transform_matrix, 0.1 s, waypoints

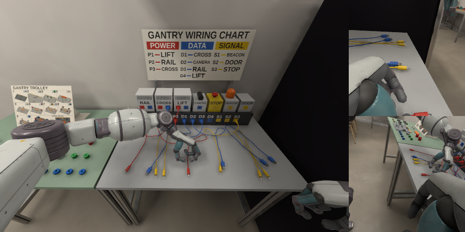R 304 -409 146, -23 13 -96, 50 87 0, 12, tips 24 36 133, 26 81 136, 8 54 93. L 563 -67 37, -60 -4 -80, -8 100 0, 12, tips 24 -36 134, 26 -81 136, 9 -55 93. Base. Head 0 37. Camera 204 0 605, 80 0 -60, 0 -100 0
right matrix: -0.838 0.496 -0.228 0.304 0.478 0.868 0.135 -0.409 0.264 0.004 -0.964 0.146; gripper: 0.012; thumb: 0.024 0.036 0.133; index: 0.026 0.081 0.136; middle: 0.008 0.054 0.093
left matrix: -0.796 -0.076 -0.601 0.563 -0.061 0.997 -0.045 -0.067 0.603 0.001 -0.798 0.037; gripper: 0.012; thumb: 0.024 -0.036 0.134; index: 0.026 -0.081 0.136; middle: 0.009 -0.055 0.093
base: 0.000 0.000 0.000
head: 0.000 0.647

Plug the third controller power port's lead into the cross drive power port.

right matrix: -0.835 0.503 -0.224 0.305 0.485 0.864 0.135 -0.409 0.261 0.005 -0.965 0.146; gripper: 0.011; thumb: 0.024 0.035 0.133; index: 0.026 0.079 0.135; middle: 0.008 0.055 0.093
left matrix: -0.797 -0.030 -0.604 0.539 -0.024 1.000 -0.017 -0.069 0.604 0.001 -0.797 0.029
base: 0.000 -0.001 0.000
head: -0.003 0.647
